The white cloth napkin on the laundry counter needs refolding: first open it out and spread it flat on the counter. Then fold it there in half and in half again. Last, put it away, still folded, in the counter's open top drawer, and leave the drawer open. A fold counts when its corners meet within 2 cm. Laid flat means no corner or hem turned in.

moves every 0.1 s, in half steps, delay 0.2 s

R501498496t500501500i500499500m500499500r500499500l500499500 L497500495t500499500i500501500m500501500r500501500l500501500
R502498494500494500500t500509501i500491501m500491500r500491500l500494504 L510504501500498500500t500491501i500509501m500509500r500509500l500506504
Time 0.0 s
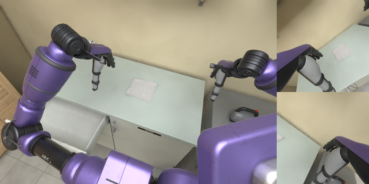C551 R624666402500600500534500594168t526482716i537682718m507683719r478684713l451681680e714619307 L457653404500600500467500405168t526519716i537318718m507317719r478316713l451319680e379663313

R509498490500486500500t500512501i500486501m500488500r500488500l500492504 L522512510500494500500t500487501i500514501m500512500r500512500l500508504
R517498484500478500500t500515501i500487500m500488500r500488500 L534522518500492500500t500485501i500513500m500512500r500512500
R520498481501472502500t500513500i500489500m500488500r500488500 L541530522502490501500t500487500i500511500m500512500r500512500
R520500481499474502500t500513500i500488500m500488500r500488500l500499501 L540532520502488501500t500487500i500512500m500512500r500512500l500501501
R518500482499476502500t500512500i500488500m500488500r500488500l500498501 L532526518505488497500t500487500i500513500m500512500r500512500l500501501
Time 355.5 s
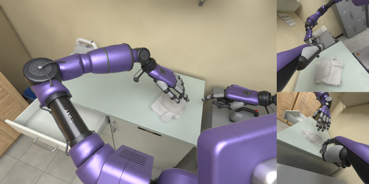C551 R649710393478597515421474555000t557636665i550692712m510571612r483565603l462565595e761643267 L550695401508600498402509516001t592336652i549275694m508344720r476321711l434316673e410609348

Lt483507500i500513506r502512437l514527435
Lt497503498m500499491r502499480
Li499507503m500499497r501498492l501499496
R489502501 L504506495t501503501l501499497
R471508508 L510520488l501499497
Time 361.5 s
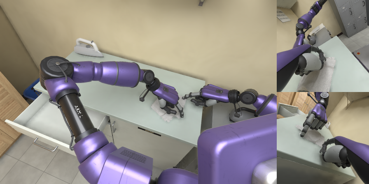C551 R623730412478596514421474555000t557637665i550692712m510571612r483565603l462565595e741651290 L560725392510599498402510516000t558363666i550308712m509430612r483434603l462434595e418612355

R501474496 L484438529i500499499
R509460496 L468436547i500498499
R518456495 L454440560
R514468496 L448452566
L451464561
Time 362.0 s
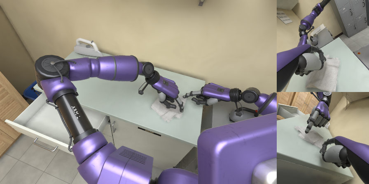C551 R624725411478596515421474555000t557636665i550692712m510571612r483565603l462565595e742649289 L557713398510600499402510517000t558363666i550309712m509430612r483434603l462434595e415609353

L468482539
hold
L501498498
hold
hold
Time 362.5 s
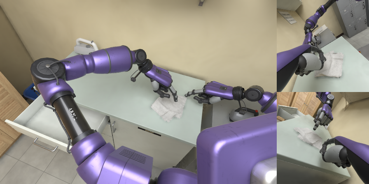C551 R625722411478597515421474555000t557636665i550692712m510571612r483565603l462565595e743648288 L548706411510599498402511516000t558363666i550308712m509430612r483434603l462434595e413611351

hold
hold
L498500499
hold
hold
hold
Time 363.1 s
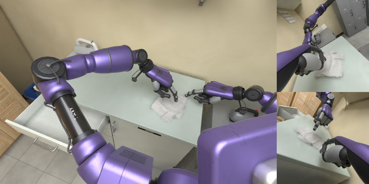C551 R626721411478597515421474555000t557636665i550692712m510571612r483565603l462565595e743648288 L548705411509600498402509516000t558363666i550308712m509430612r483434603l462434595e414610351

hold
R488496476e495504505 L488502484
R476496454e503494497 L477510471
R465492434e505490495 L468514460
R459490426e509488492 L465514457
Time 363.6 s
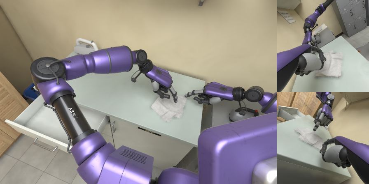C551 R624722408478596514421474555000t557637665i550692712m510571612r483565603l462565595e743647288 L546706409509600498402509516000t558363666i550308712m509430612r483434603l462434595e413611351

R460494422e503486497 L461518455
R458494421e503488497 L461520454
R457492419e500490500 L460520451
R457496417e500494500 L460520451
R459494419e495498505 L461518454
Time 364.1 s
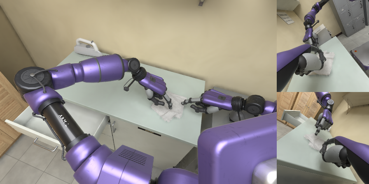C551 R613720389478596516421473555000t557637665i550692712m510571612r483565603l462565595e748637283 L537712398510600499402510516000t558363666i550308712m509430612r483434603l462434595e401616342

R457498423e494504507 L463520454
R454514435 L471524465
R453528453 L483526480
R457538467 L492530491
R465538477 L497528495497502503500e529480535
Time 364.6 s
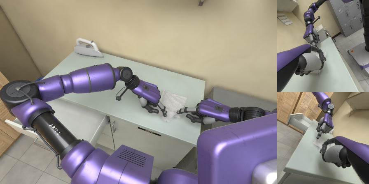C551 R602720370478596516421473556000t557636665i550692712m510571612r483565603l462565595e749634282 L528718388510599500402510516000t558363666i550308712m509430612r483434603l462434595e390624331

R470528481 L497520495e530472534
R478518483 L497512495e529476531
R489514488 L497508497
R493510494 L499508498
R497508495
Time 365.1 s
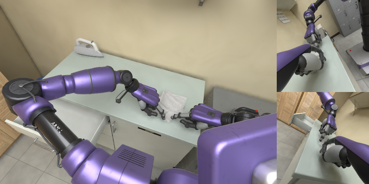C551 R594728366479597515421474555000t557637665i550692712m510571612r483565603l462565595e745642287 L527724387509600498402509517000t558363666i550308712m509430612r483434603l462434595e392622333

R499506496 L499502496
L502502494
L508502494
L510500495i500501501
L510500495
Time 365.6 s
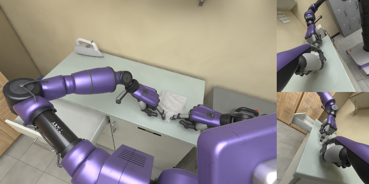C551 R594730366478596515421474555000t557636665i550692712m510571612r483565603l462565595e745644287 L528725386509600498402510517000t558363666i550307712m509430612r483434603l462434595e392622333

Ri501500500 L510500495i500502501
L510500495
L510500495
L510500495
L505500495
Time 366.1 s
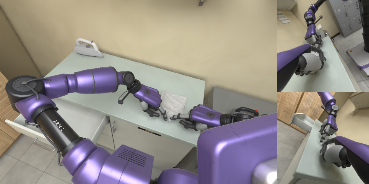C551 R594730366478596515421474555000t557636665i551692712m510571612r483565603l462565595e745644287 L531725386509600498402510517000t558363666i550308712m509430612r483434603l462434595e394621335

hold
Ri500499500
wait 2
Ri499500501
R497500495
hold
R497502495
hold
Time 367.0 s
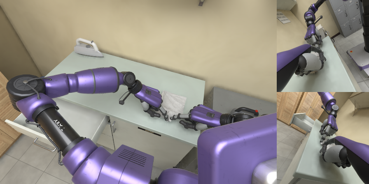C551 R594730366478596515421474555000t557636665i550693713m510571612r483565603l462565595e745645287 L532725385510600498402510517000t558363666i550308712m509430612r483434603l462434595e394620336

hold
Ri501499500
R503490497
R509472496
R521460508
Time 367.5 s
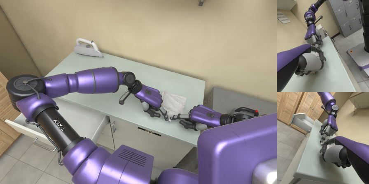C551 R594730366478596515421473555000t557636665i550693713m510571612r483565603l462565595e745645287 L532725385510600498402510517000t558363666i550308712m509430612r483434603l462434595e394620336

R535462524e504446495
R546472542e501450496
R554476553e504464493 Li500502500
R556478560
R555476563
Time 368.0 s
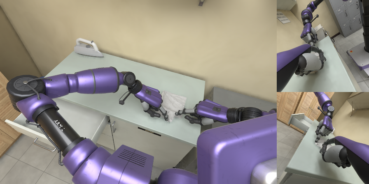C551 R603722373478596515421474555000t557637665i551692713m510571612r483565603l462565595e747635284 L532725385510600498402510517000t558363666i550308712m509430612r483434603l462434595e394621336

R545494561 L499502496
R529502565 Li501500500
R516508561e478542527
R512508553e473536530
R510506538e482534520
